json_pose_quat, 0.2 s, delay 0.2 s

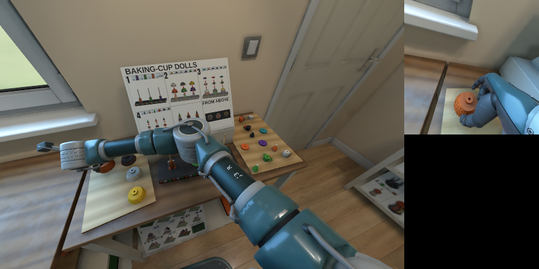R 565 299 804, 9 32 -94, 96 -28 0, 45, tips 15 6 124, 15 88 125, 6 43 74, -10 40 66, -21 39 59. Base. Head -14 43. Camera 134 -20 1279, 71 -18 -69, -25 -97 0
{"arm": {"position": [0.565, 0.299, 0.804], "rotation": [0.103, -0.787, -0.593, -0.136], "gripper": 0.045, "thumb": [0.015, 0.006, 0.124], "index": [0.015, 0.088, 0.125], "middle": [0.006, 0.043, 0.074], "ring": [-0.010, 0.040, 0.066], "little": [-0.021, 0.039, 0.059]}, "base": [0.000, 0.000, 0.000], "head": [-0.251, 0.752]}

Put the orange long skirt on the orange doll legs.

{"arm": {"position": [0.564, 0.299, 0.799], "rotation": [0.104, -0.787, -0.593, -0.136], "gripper": 0.039, "thumb": [0.015, 0.009, 0.124], "index": [0.015, 0.084, 0.125]}}
